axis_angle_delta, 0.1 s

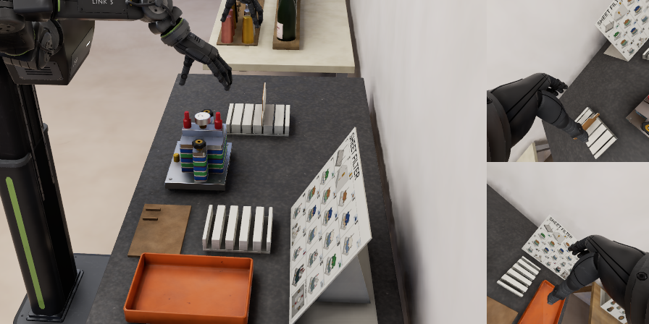R 501 -312 1251, 0 0 -100, 100 0 0, 81, tips 13 -10 103, 18 89 104, 3 89 105, -11 90 102, -24 88 86. L 538 144 1210, -6 5 -100, -98 17 7, 81, tips 13 10 103, 18 -89 104, 3 -90 105, -11 -90 102, -24 -88 86. Base. Camera 698 -1558 1882, -8 83 -56, 100 8 -1

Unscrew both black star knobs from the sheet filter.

right position: 0.1 0.0 -0.1
left position: -2.1 -1.5 -5.5; rotation: 0.12 0.30 -0.95 23.7
base: 0.0 0.0 0.0
